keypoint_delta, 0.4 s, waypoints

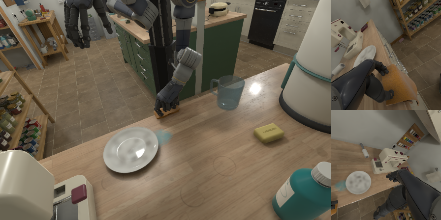R -208 121 495, 0 100 0, -33 0 -94, 96, tips 15 -12 123, 21 106 124, 4 106 125, -13 107 122, -28 104 102. L -39 466 549, 0 100 0, 87 0 49, 50, tips 15 -14 124, 24 -79 126, 7 -80 125, -10 -41 66, -22 -39 59. Camera 487, -7 65 76, 99 10 0

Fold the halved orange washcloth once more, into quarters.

R500500500500500500500500500 L500503500504499504496500500t502501500i500500500m500499500r500500500l500500500
